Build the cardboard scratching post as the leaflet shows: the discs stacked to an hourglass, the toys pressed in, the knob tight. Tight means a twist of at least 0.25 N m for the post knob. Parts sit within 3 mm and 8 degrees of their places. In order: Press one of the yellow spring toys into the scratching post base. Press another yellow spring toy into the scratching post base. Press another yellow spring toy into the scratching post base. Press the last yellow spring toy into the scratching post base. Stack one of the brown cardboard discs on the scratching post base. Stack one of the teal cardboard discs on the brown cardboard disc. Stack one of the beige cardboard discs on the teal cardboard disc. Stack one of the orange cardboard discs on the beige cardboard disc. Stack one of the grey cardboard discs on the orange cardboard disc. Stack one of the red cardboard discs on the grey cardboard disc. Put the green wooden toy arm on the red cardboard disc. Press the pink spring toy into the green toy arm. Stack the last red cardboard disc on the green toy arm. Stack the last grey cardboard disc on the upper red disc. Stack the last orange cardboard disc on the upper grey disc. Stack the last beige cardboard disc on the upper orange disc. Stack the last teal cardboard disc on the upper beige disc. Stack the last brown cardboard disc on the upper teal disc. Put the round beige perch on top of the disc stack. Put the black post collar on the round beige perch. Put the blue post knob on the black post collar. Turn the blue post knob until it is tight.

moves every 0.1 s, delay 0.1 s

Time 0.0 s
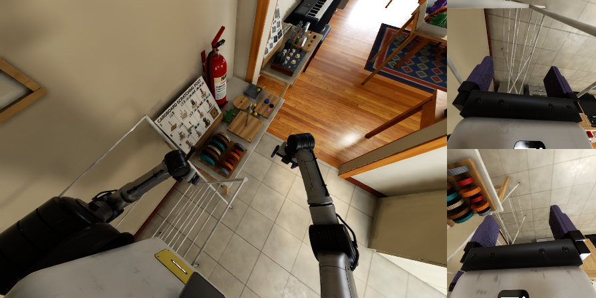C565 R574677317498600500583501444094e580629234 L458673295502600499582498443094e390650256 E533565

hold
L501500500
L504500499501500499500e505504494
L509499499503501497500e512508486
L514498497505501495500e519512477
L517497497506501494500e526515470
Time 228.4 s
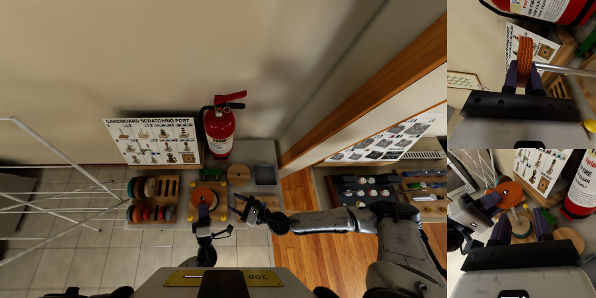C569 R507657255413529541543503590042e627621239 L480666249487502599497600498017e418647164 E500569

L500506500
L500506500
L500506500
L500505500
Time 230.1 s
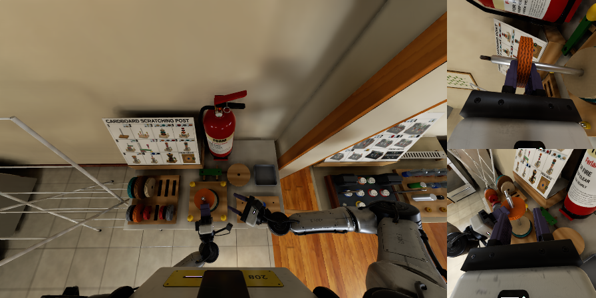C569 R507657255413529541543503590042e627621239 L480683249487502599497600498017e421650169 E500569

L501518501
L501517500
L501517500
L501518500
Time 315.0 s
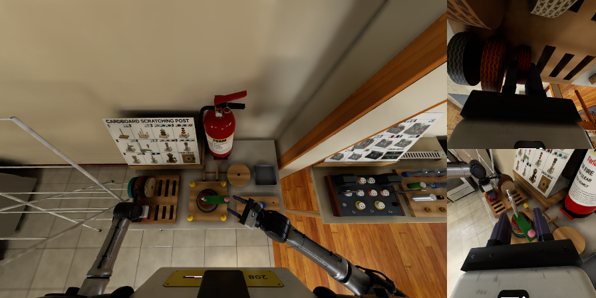C569 R506657253414530541544502590042e616639187 L395719241503600493600497499017e398641169 E500569

hold
L500494500
L500487500
L500477500
L500470500
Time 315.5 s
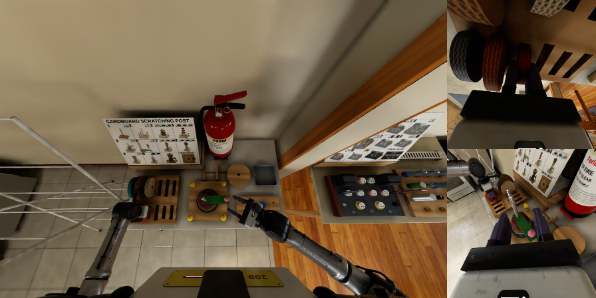C569 R506657253414530541544502590042e616639187 L395715241503600493600497499017e397639168 E500569

L500467500
L501467500500500500500
L504471501504504504500
L508475503508508509500
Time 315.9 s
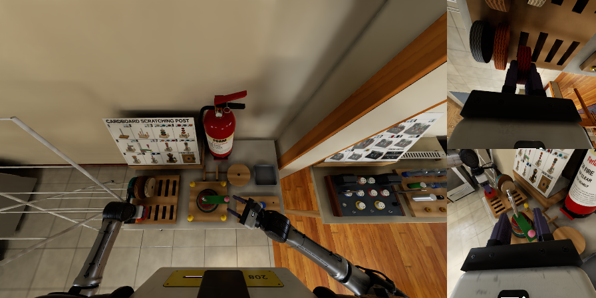C569 R506657253414530541544502590042e616639187 L395701241502600494600498499017e393635164 E500569

L513478506510510511500
L516479510510510511500
L519480512510511510500e508502494
L522481512510511511500
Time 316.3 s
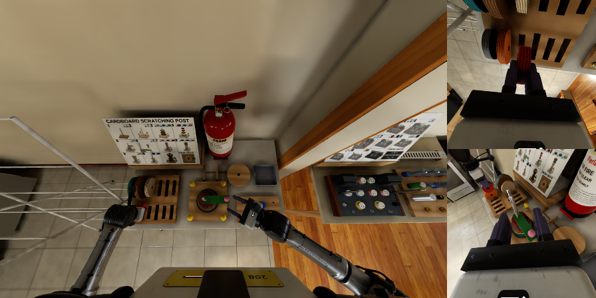C569 R506657253414530541544502590042e616639187 L401691244486599509598515485017e395633160 E500569

L524482512510510511500
L524483512511510511500
L524485512511510511500
L525486510510510511500
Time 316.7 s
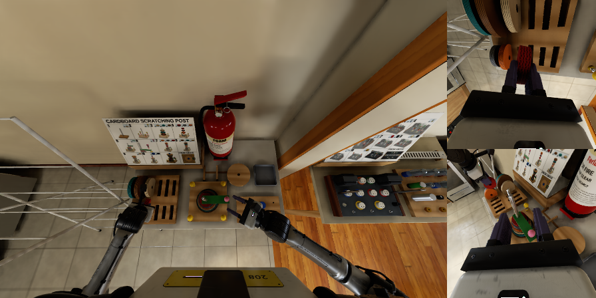C569 R506657253414530542544502590042e616639187 L411684249473592527590534474017e399636159 E500569

L526485510510510510500
L526485510510511510500
L525486508510511511500
L524486508510510511500
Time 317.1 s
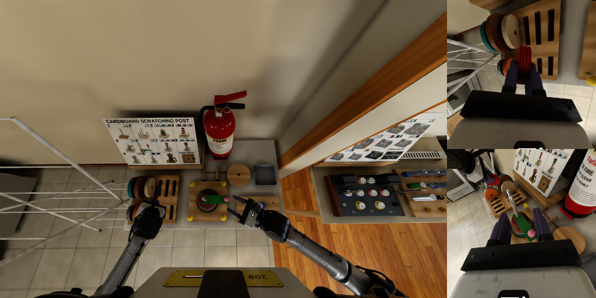C569 R506657253414530542544502590042e616639187 L423677253465582545579552467017e404638159 E500569

L524485508510510511500
L523485508511511511500
L522486507511511511500
L521487505510510511500
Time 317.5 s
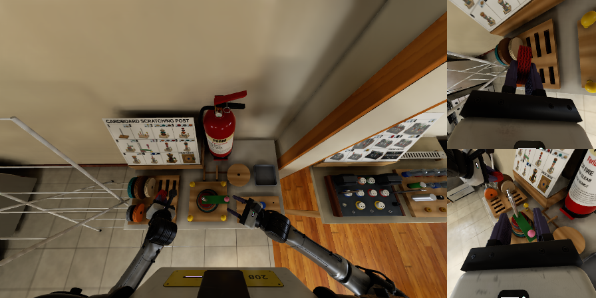C569 R506657253414530542544502590042e616639187 L433671256461567563563569465017e409640158 E500569

L521486505510510510500e502502501
L521486504510510510500
L520486503510511511500
L521487501510511511500
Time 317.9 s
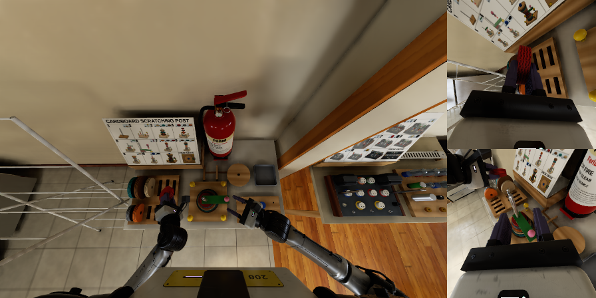C569 R506657253414530541544502590042e616639187 L442665257462551577546583468017e410641158 E500569

L520488500511510511500
L519488500511510511500
L519489499510511511500
L519489499510511511500
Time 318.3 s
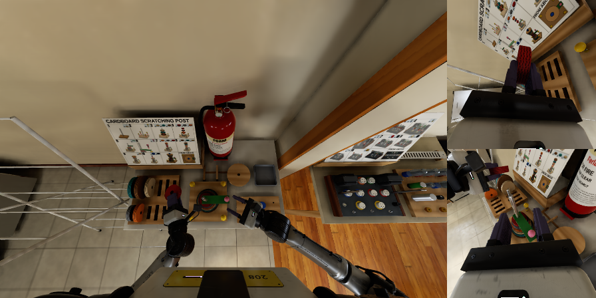C569 R506657253414530541544502590042e616639187 L451660257468532589527593476017e409640158 E500569

L519490498510510510500
L519491497510510510500
L518491496510510511500
L519492495510510511500
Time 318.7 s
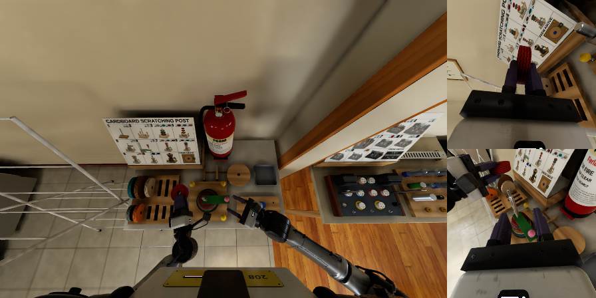C569 R506657253414530541544502590042e616639187 L459656256478514597509599488017e407640160 E500569

L525492493508508508500e501503506
L532493491505505505500
L537500491
L536509493
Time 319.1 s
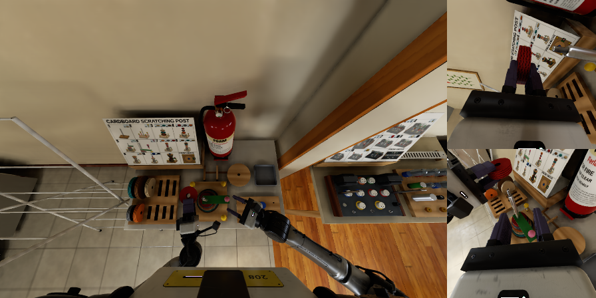C569 R506657253414530541544502590042e616639187 L471654252487502599497600497017e413643161 E500569

L523511497
L508509499500501500500
L499505500
L499502500
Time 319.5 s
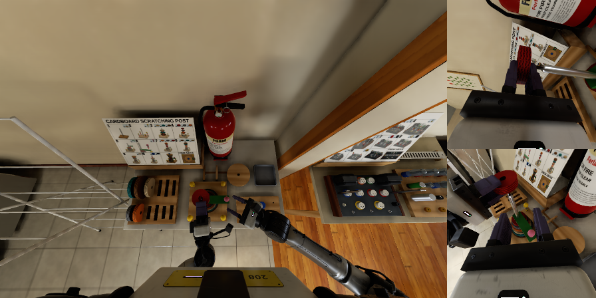C569 R506657253414530542544502590042e615639187 L479658251488502599497600498017e417645161 E500569

hold
hold
hold
L499500500
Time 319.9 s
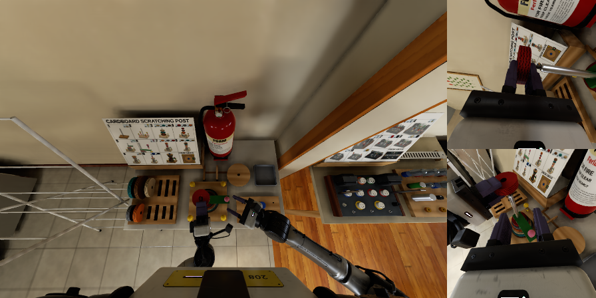C569 R506657253414530541544502590042e616639187 L479658251488502599497600497017e418645161 E500569

hold
L501502500
L501504501
L502504501
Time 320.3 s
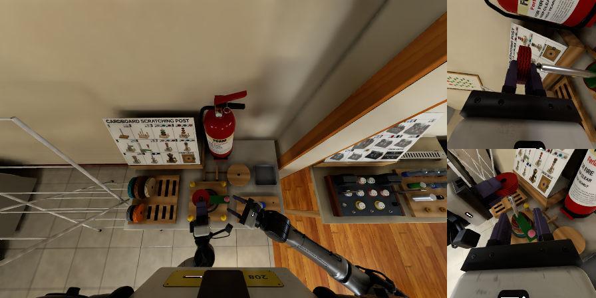C569 R506657253414530541544502590042e616639187 L479659251488502599497600497017e418646162 E500569

L501504501
L501505500
L500505500
L500505500
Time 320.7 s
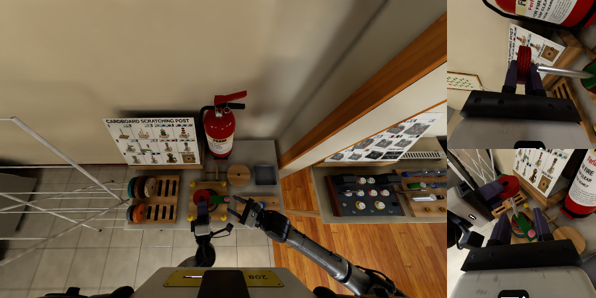C569 R506657253414530541544502590042e616639187 L479661251488502599497600497017e418646162 E500569

L500505500
L500505500
L500505500
L500505500
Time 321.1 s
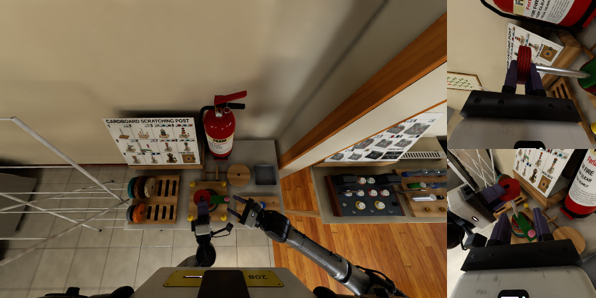C569 R506657253414530541544502590042e616639187 L479663251488502599497600497017e418646163 E500569

L500505500
L500505500
L500505500
L500505500
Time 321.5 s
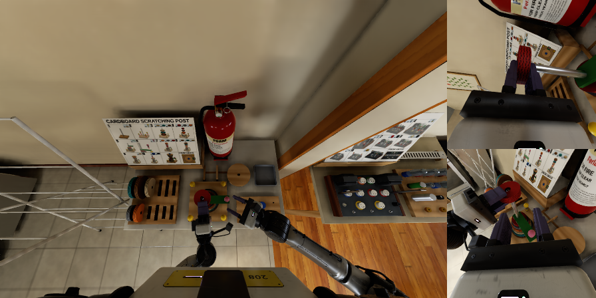C569 R506657253414530541544502590042e616639187 L479665251488502599497600497017e418647164 E500569

L500505500
L500505500
L500506500
L500506500
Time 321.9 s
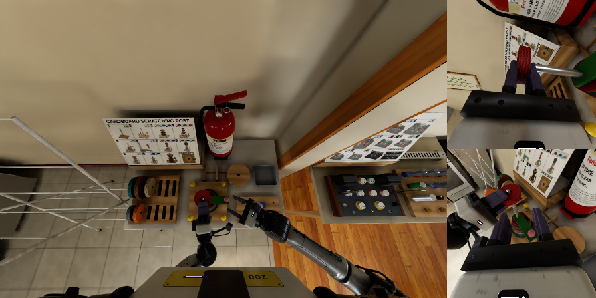C569 R506657253414530541544502590042e616639187 L479667251488502599497600497017e418647164 E500569

L500505500
L500505500
L501505500
hold
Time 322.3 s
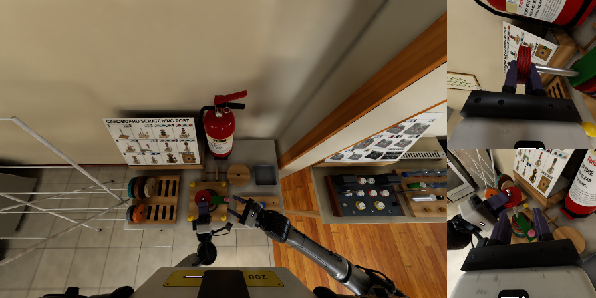C569 R506657253414530541544502590042e616639187 L479670251488502599497600497017e419647165 E500569

L500501500
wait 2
L500501500
L500506500
L500512500
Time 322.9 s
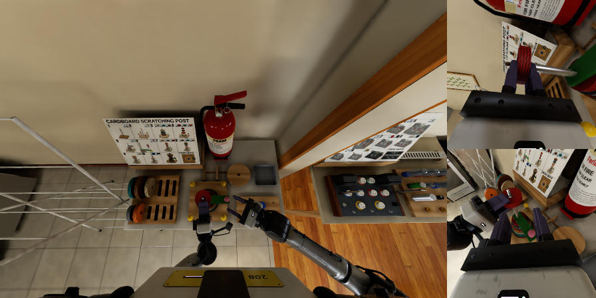C569 R506657253414530541544502590042e616639187 L479671251488502599497600497017e419648165 E500569

L500516500
L500516500
L500516500
L500516500
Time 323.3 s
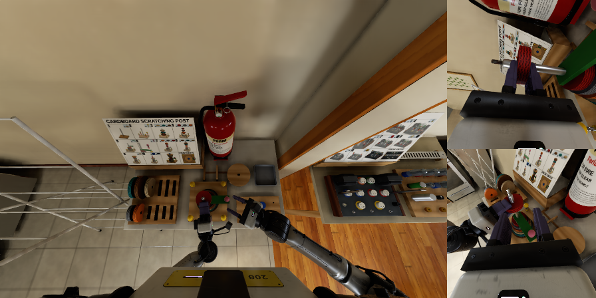C569 R506657253414530541544502590042e616639187 L479678251488502599497600498017e420649167 E500569

L500516500
L500516500
L500516500
L500515500
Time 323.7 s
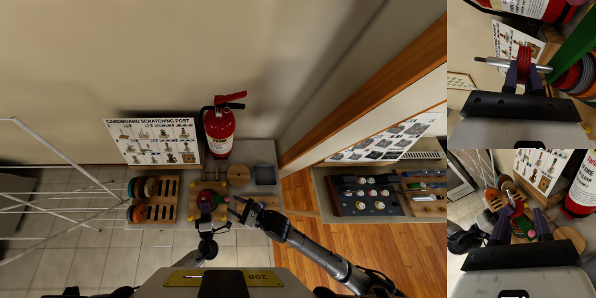C569 R506657253414530542544502590042e616639187 L479685251488502599497600498017e421650170 E500569

L500515500
L500515500
L500510500
hold
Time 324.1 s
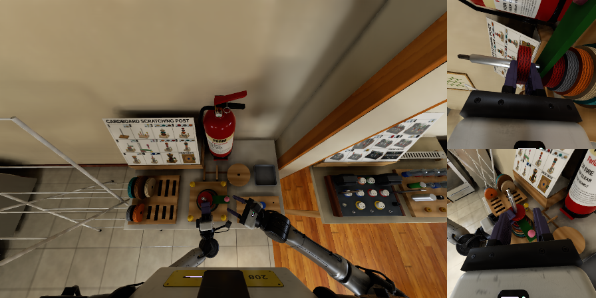C569 R506657253414530542544502590042e616639187 L479690251488502599497600498017e423651172 E500569

hold
hold
L500500500500500500515
L500500500500500500506
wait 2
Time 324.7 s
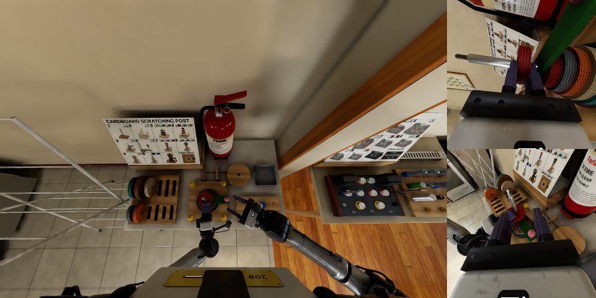C569 R506657253414530541544502590042e616639187 L479690251488502599497600497025e423651172 E500569

L500499498
L501499492
L502499488
L503499486
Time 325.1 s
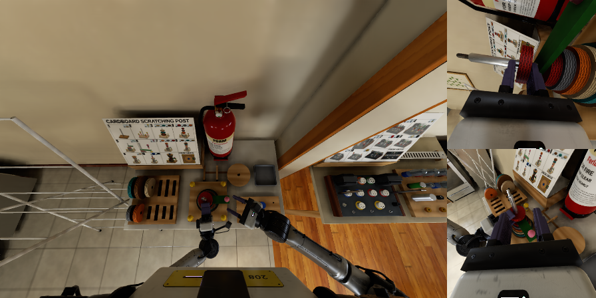C569 R506657253414530541544502590042e616639187 L480690249488502599497600497024e423651170 E500569

L503499486
L502500486
L501500489
hold
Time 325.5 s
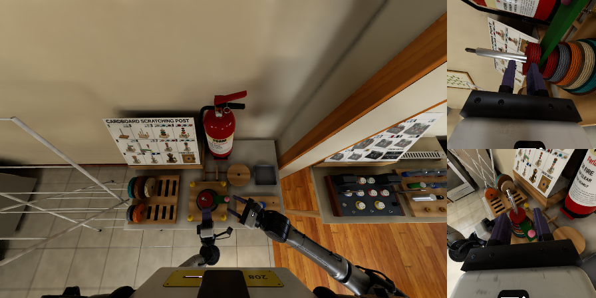C569 R506657253414530541544502590042e616639187 L481690243488502599497600497023e423650167 E500569

hold
hold
L495496495496496496504
L490493490493492492500
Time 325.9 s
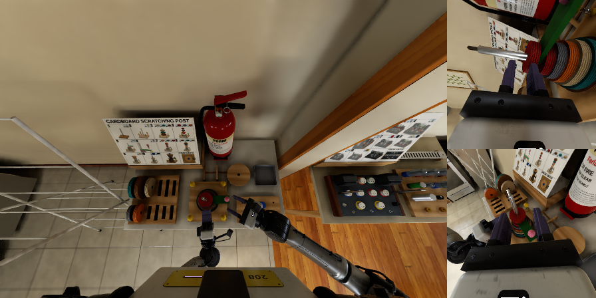C569 R506657253414530541544502590042e616639187 L480690243487503599498600497023e423649166 E500569

L487494490491490490500
L486496494490490490500
L485497498489490489500
L484498498489489489500
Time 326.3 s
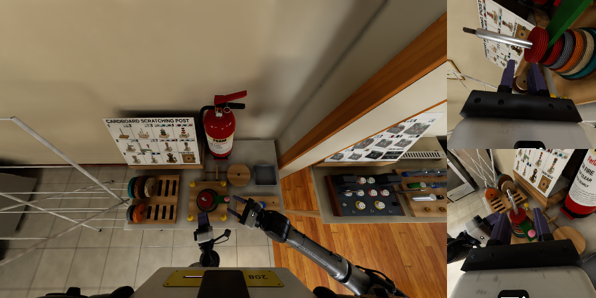C569 R506657253414530541544502590042e616639187 L475687240475520595514598484027e423645158 E500569

L483498498489489489500
L482498499489489489500
L481498500490489489500
L480498500490489489500
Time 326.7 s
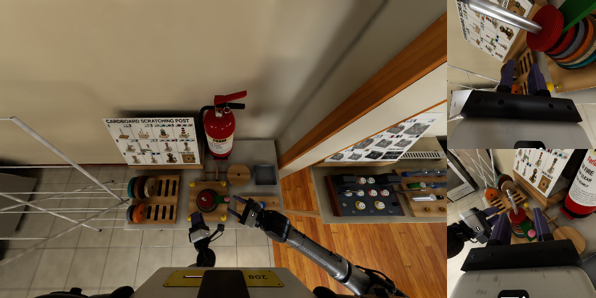C569 R506657253414530541544502590042e616639187 L467686239465540585534590472027e423642153 E500569

L479498499489489489500
L478498500489489489500
L478498500490489489500
L477498500490489489500
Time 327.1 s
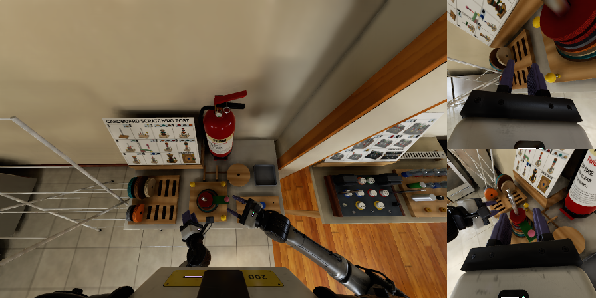C569 R506657253414530541544502590042e616639187 L458685239461558571553578466027e423639149 E500569

L477499500489489489500
L476499501489489489500e492500502
L475499501489490489500
L474499501489490489500
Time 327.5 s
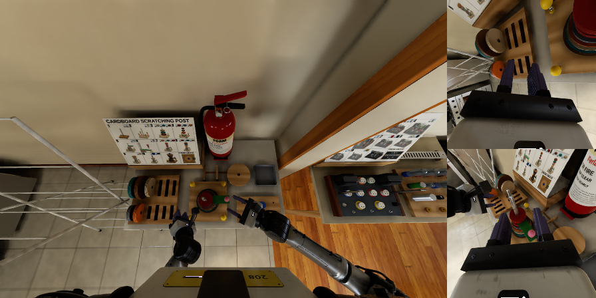C569 R506657253414530541544502590042e616639187 L448684240462575554571561465027e419638149 E500569

L475500500489489489500
L475500501490489489500
L474500501490489489500
L473500501489489489500
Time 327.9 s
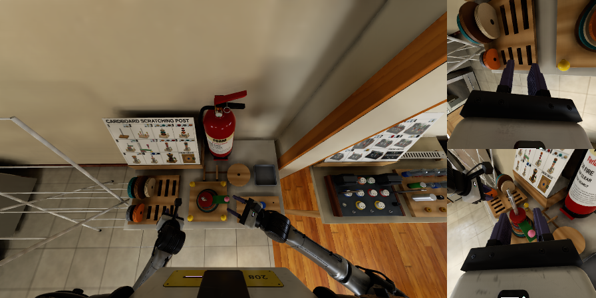C569 R506657253414530541544502590042e616639187 L437684241469588536585543469027e415638152 E500569

L472500500489489489500
L472500500489489489500
L472500499489489489500
L471500500489489489500
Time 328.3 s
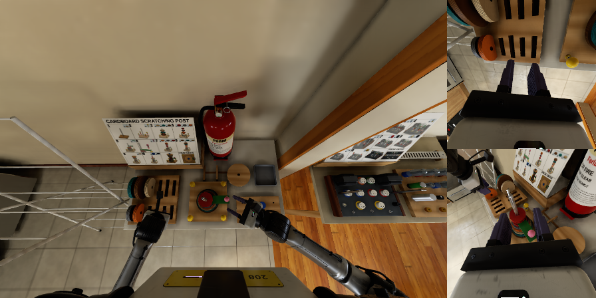C569 R506657253414530541544502590042e616639187 L424684241480597517595524478027e410639156 E500569

L470501501489489489500
L469502501489490489500
L468502501489490489500
L465503500490490490500
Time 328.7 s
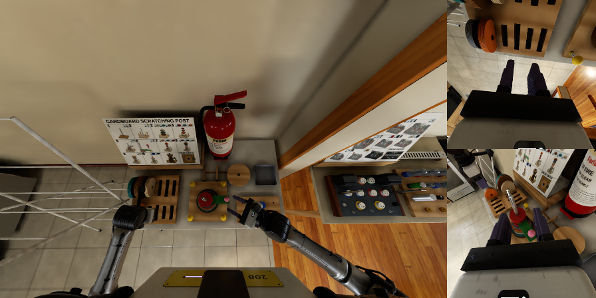C569 R506657253414530541544502590042e616639187 L409684241497600497600503493027e404640161 E500569

L461505501494494494500
L458507502
L456510502
L456515501
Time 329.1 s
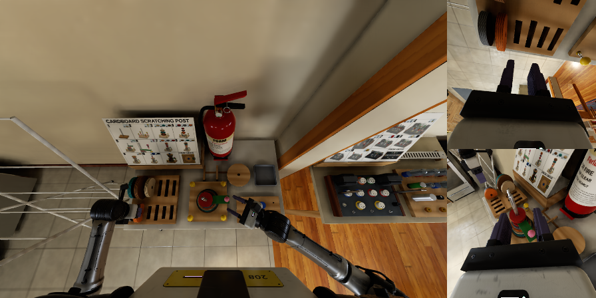C569 R506657253414530541544502590042e616639187 L394687242503600491600497498027e397637164 E500569

L460522499
L465528497
L476535499
L486537501
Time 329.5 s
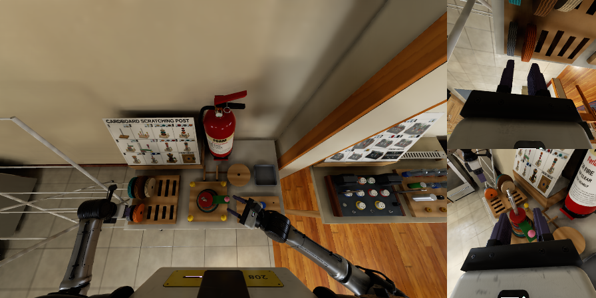C569 R506657253414530541544502590042e616639187 L377697241503600491600497498027e393637167 E500569

L495525502
hold
hold
hold
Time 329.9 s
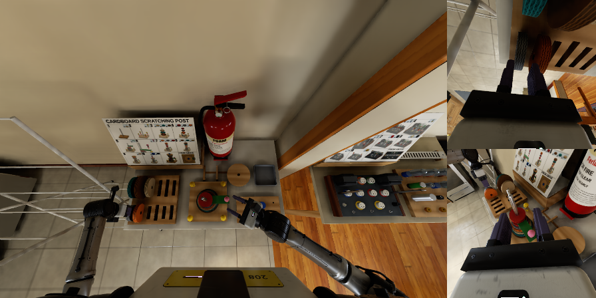C569 R506657253414530541544502590042e616639187 L375706242503600491600497498027e394638169 E500569

hold
L499505500500499501500
L497509500
L498512500500500501500
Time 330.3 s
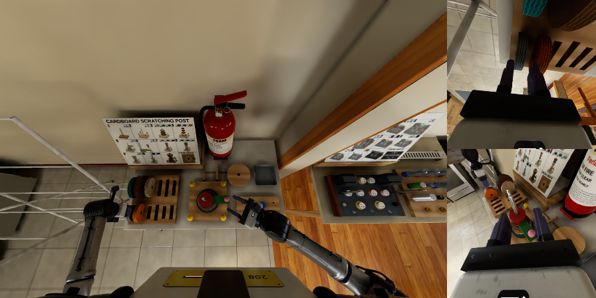C569 R506657253414530541544502590042e616639187 L374707242502600491600498499027e394639170 E500569

L499513499
L499514498
L499514498
L500514499
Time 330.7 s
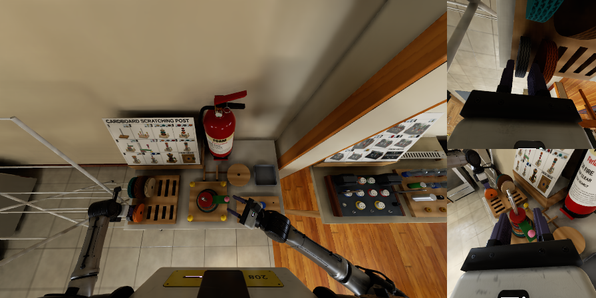C569 R506657253414530541544502590042e616639187 L374713241501600491600498499027e396640171 E500569

L500512499
L500507500
hold
hold
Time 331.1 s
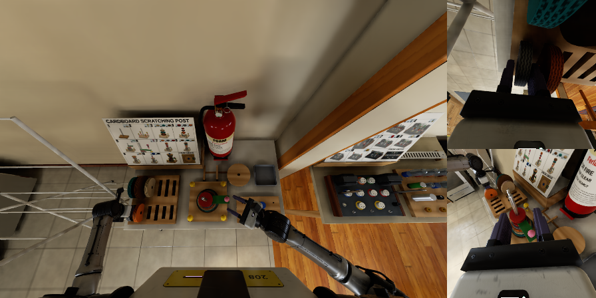C569 R506657253414530541544502590042e616639187 L374717241502600491600498499027e396641173 E500569

hold
L500500500500500500495
hold
L500500500500500500495
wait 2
L500500500500500500495
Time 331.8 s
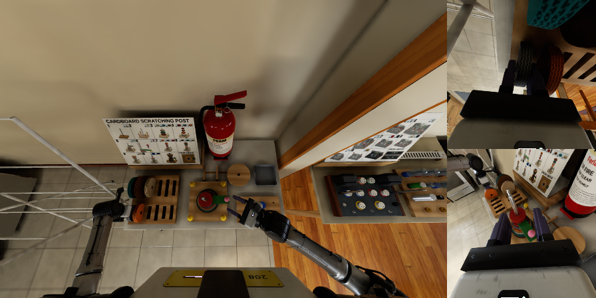C569 R506657253414530541544502590042e616639187 L374717241501600491600498499022e396641173 E500569

hold
L500500500500500500495
hold
L499499500500500500495
hold
L499500500500500500504
